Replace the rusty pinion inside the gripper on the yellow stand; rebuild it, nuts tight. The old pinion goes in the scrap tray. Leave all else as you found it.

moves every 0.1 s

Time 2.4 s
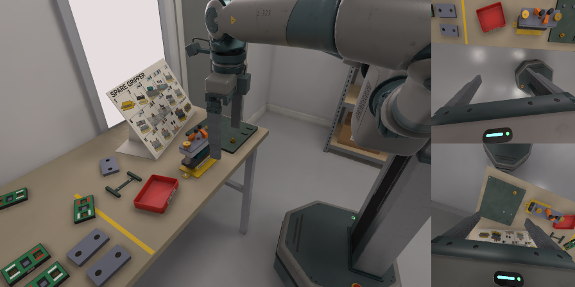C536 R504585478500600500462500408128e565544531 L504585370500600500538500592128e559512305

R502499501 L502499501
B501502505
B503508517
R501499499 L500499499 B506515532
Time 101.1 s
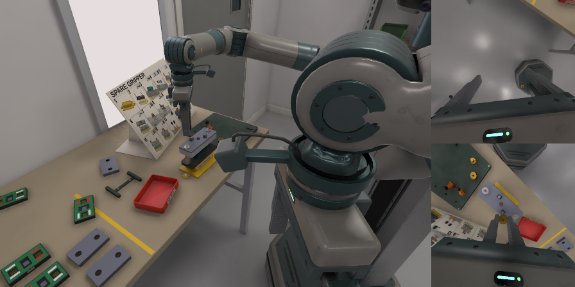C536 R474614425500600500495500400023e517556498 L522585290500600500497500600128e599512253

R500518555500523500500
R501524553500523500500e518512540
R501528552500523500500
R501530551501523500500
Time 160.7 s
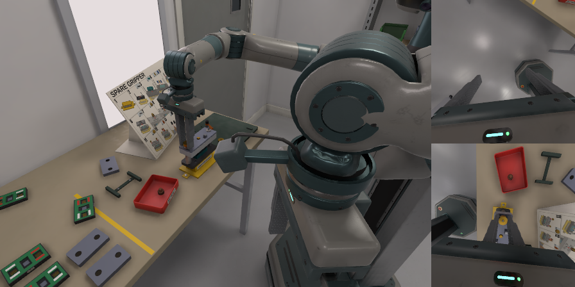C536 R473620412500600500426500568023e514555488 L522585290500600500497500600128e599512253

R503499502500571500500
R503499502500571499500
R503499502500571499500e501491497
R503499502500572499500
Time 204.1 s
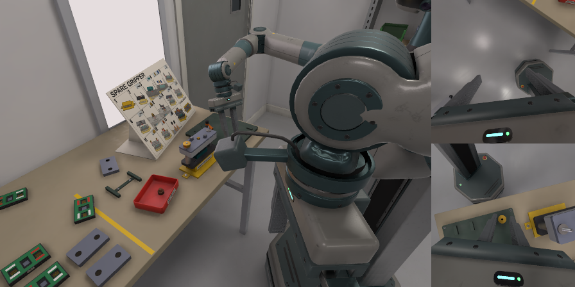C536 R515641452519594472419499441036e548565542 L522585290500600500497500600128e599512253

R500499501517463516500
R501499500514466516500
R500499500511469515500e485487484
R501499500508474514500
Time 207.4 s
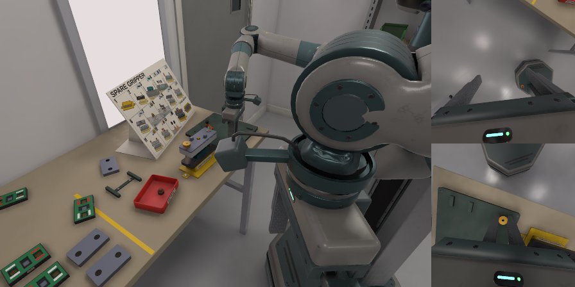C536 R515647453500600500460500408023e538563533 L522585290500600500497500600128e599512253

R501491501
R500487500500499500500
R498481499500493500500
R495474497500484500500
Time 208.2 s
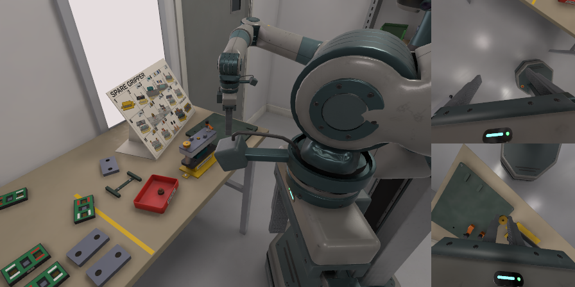C536 R509629450500600500503500400023e537554530 L522585290500600500497500600128e599512253

R474450484500455500500e488478479
R472452483500455500500e486480476
R469461481500455500500e484486475
R467471480500456500500e481493472
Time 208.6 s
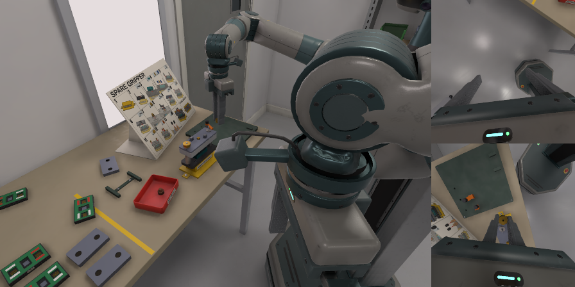C536 R501616444501600500546500411023e533548523 L522585290500600500497500600128e599512253

R469482482500462501500e482497473
R475490485500469501500e485500478
R485496491500481501500
R493498496500490501500
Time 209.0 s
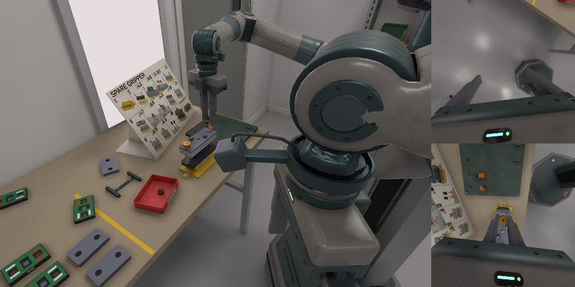C536 R491611439501600501577500436023e528547515 L522585290500600500497500600128e599512253

hold
hold
hold
hold
R502503501
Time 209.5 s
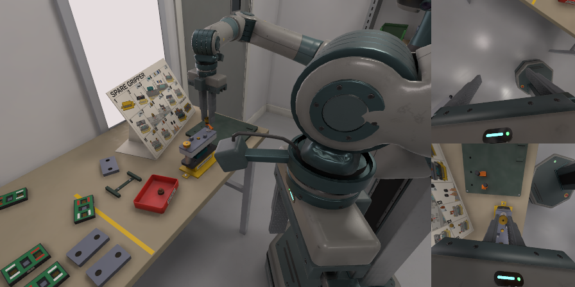C536 R491611438500600501578500437023e528547515 L522585290500600500497500600128e599512253

R502508501
R502511501
R502512501
R502513501499500500500
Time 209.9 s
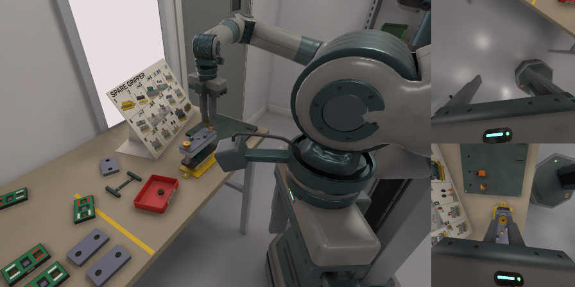C536 R491615439500600501578500437023e527549515 L522585290500600500497500600128e599512253

R501513501
R501511501
R501509501
R501506501
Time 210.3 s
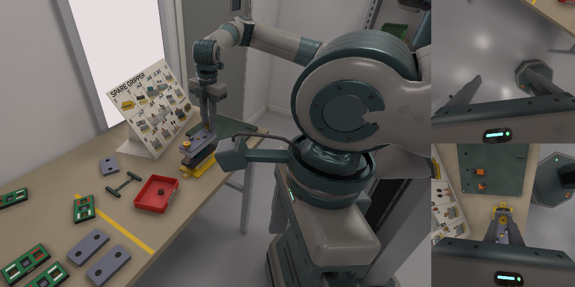C536 R491619438500600500578500437023e527551516 L522585290500600500497500600128e599512253

R501504501
hold
hold
R501501502500522500500
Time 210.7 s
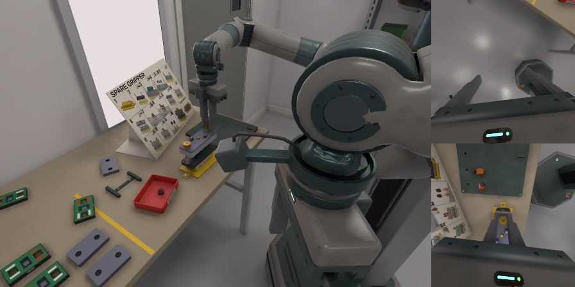C536 R491619438500600500578500437023e527552516 L523585290500600500497500600128e599512253

R501501502500544500500e501494499
R501501502500562500500
R501501502500567500500
R501501502500569500500e501492498
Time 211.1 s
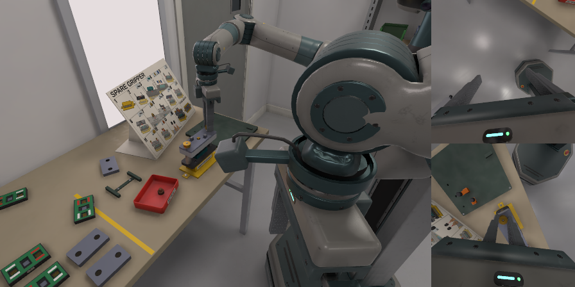C536 R491619438500600500523500403023e527549516 L523585290500600500497500600128e599512253

R501501502500570500500
R501501502500570500500
R501501502500570500500e501491498
R501501502500570500500
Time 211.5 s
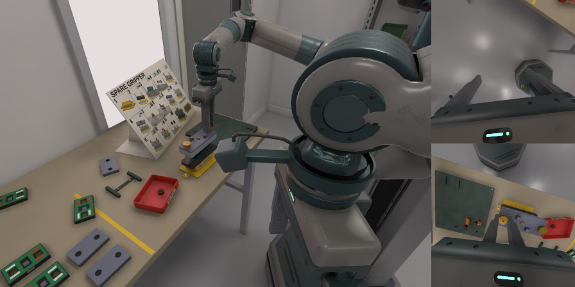C536 R491619438500600500447500415023e528547515 L522585290500600500497500600128e599512253

R501501502500570500500
R501501503500570500500e501491497
R501501503500570500500
R501501503500570500500e502488497
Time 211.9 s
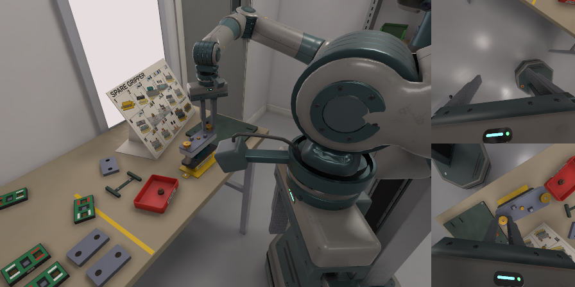C536 R491619438500600500402500478023e529543515 L523585290500600500497500600128e599512253

R501501503500570500500
R501501503500570500500
R501501503500570500500e502489496
R501501503500570500500
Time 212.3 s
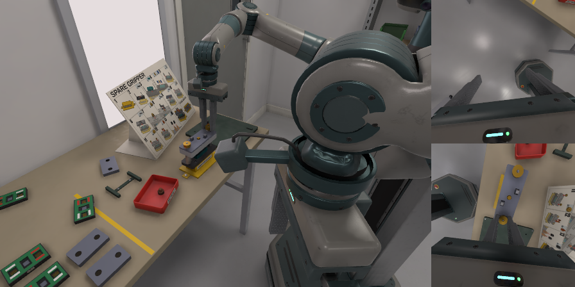C536 R491619438500600500416500554023e529539514 L522586290500600500497500600128e599512253

R501501503500570500500
R502501503500570500500e501487493
R502501503500570500500
R502501503500570500500
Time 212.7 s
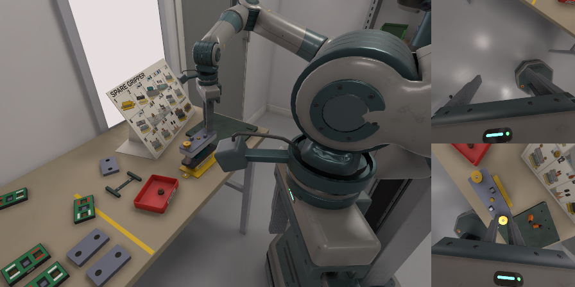C536 R491619438500600500479500598023e530535512 L522585290500600500497500600128e599512253

R502501502500570500500
R502501502500570500500e502486492
R502501502500569500500
R502501502500569500500
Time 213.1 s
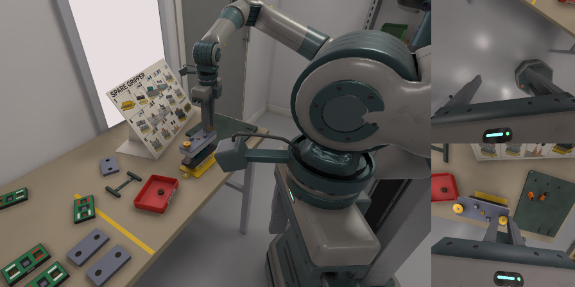C536 R491619438500600500555500584023e531530511 L522585290500600500497500600128e599512253

R502501502500570500500e502484490
R502501502500570500500
R502501502500568500500
R502501502500558500500
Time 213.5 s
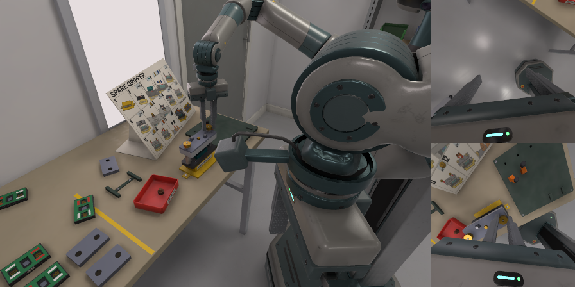C536 R491619438500600500598500521023e533525508 L522585290500600500497500600128e599512253

R501501502500545500500
R501501502500530500500e501492493
R501501502500519500514
R501501502500510500511
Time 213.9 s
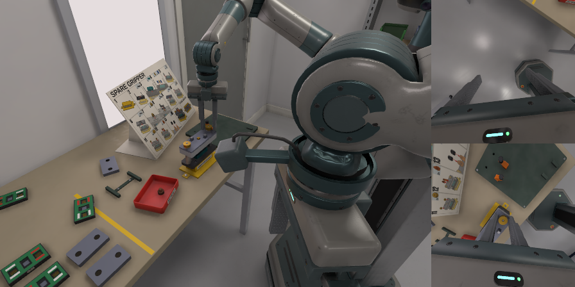C536 R491620439500600500599500487037e533521506 L523585290500600500497500600128e599512253

hold
hold
R502499500500497500500
R502499500500478500500
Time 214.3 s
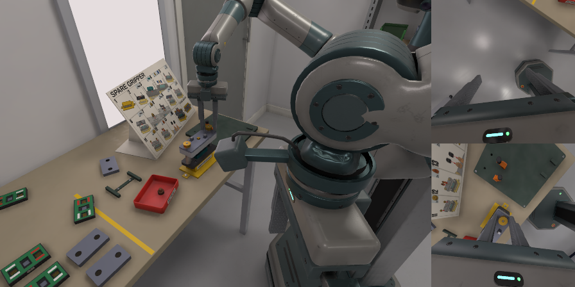C536 R491620439500600500599500485034e534521506 L522585290500600500497500600128e599512253

R501499501500457500500
R501500501500440500500
R500500501500434500500e495518508
R501500501500432500500
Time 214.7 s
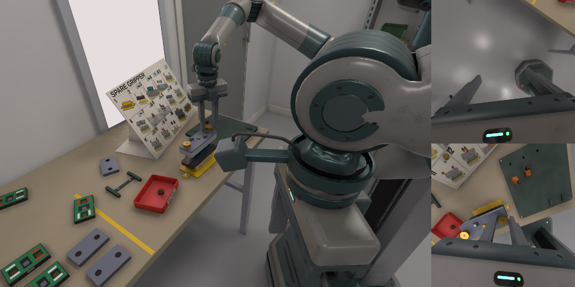C536 R491620439500600500587500549034e532526508 L522585290500600500497500600128e599512253

R501499501500431500500
R501499501500431500500
R501499501500431500500e496516507
R501500501500431500500
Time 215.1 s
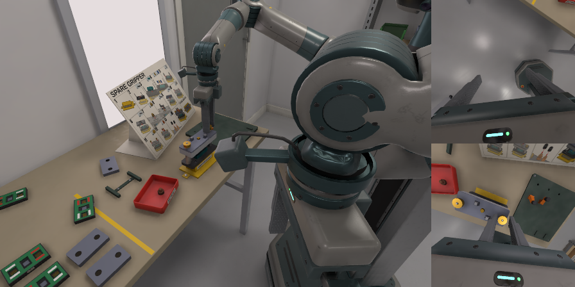C536 R491620439500600500526500596034e531531511 L522585290500600500497500600128e599512253

R501499501500431500500
R501500501500431500500e496514504
R501499500500431500500
R501500501500431500500
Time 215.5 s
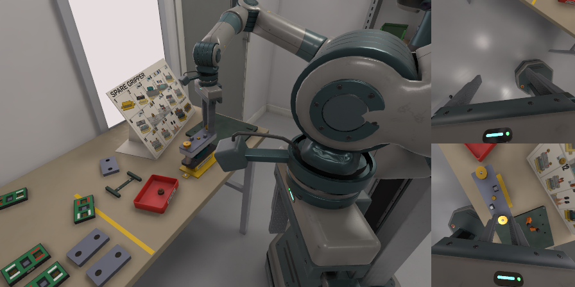C536 R491620439500600500450499587034e530536513 L522585290500600500497500600128e599512253

R501499501500431500500
R501499501500431499500e497513503
R501499501500431500500
R501500500500431500500
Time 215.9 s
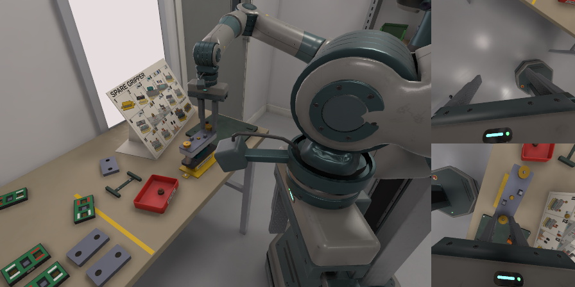C536 R491620439500600500403500525034e529540514 L522585290500600500497500600128e599512253

R501500500500431500500e497512502
R501499501500431499500
R501499501500431499500
R501499501500431500500e498510501
